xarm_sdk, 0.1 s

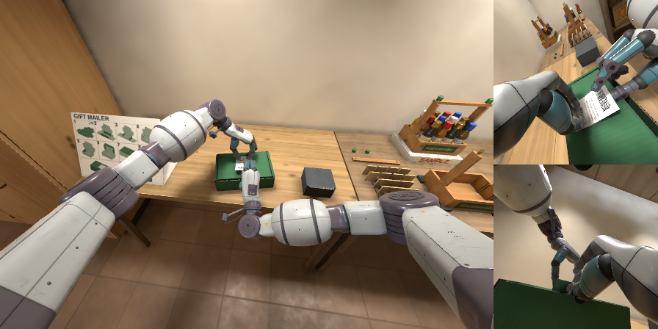R 733 -58 896, 96 3 -26, 26 -22 94, 15, tips 22 31 154, 23 78 155, 8 54 93. L 823 -58 877, -1 -1 -100, 0 100 -1, 24, tips 24 -36 153, 30 -80 155, 6 -80 154. Base. Head -6 45. Camera 191 -8 1454, 70 -7 -71, -10 -99 0
right.set_servo_cartesian([733.0, -58.2, 896.3, 105.6, -12.9, 88.3])
right.set_gripper_position(106)
right.move_thumb(21.7, 30.8, 154.0)
right.move_index(23.4, 78.0, 155.2)
right.move_middle(8.5, 54.1, 92.5)
left.set_servo_cartesian([822.6, -58.0, 876.9, -179.5, -0.4, 179.9])
left.set_gripper_position(174)
left.move_thumb(24.3, -35.6, 153.0)
left.move_index(29.8, -80.4, 154.7)
left.move_middle(6.1, -80.4, 154.2)
base.move(0.0, 0.0, 0.0)
head.move(-5.9, 45.1)

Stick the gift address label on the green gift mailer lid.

right.set_servo_cartesian([717.1, -56.5, 894.2, 105.8, -12.8, 88.4])
right.set_gripper_position(101)
right.move_thumb(20.8, 31.0, 153.0)
right.move_index(23.7, 78.2, 155.2)
right.move_middle(8.4, 54.3, 92.4)
left.set_servo_cartesian([823.6, -56.6, 870.3, -179.1, -0.2, 179.8])
left.set_gripper_position(204)
left.move_thumb(17.3, -31.6, 154.0)
left.move_index(29.8, -81.1, 155.0)
left.move_middle(6.1, -80.6, 154.3)
base.move(0.1, 0.1, 0.0)
